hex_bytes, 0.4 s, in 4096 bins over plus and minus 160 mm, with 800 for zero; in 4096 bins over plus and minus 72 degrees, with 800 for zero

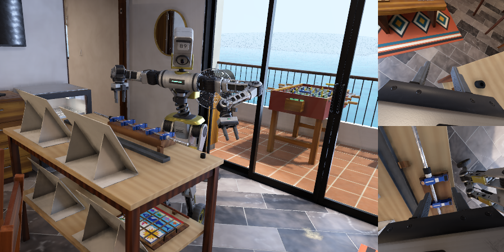R -448 422 1939, 0 100 0, 63 0 78, 50. L 267 507 1518, 25 71 -66, -94 0 -35, 52. Base. Camera 610, 1 29 96, 100 -5 0

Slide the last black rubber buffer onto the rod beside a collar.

7EF8008018008008008B58017FA80180080080086F8008006ED
